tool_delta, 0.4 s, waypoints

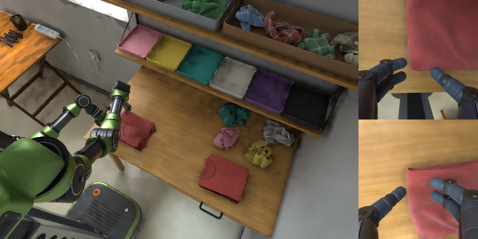R -327 1197 765, 12 99 -6, 88 -13 -46, 36, tips 0 -27 146, 12 26 147, -12 26 147. L -398 1195 629, 11 99 -6, 88 -13 -46, 35, tips 0 27 146, 12 -26 146, -12 -25 146. Base. Camera 2017, 1 86 50, 100 -1 0

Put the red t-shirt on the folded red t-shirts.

R501494536501500500501t500500500i500500500m500500500 L505499539501500501501t500500500i500500500m500500500 B500500500
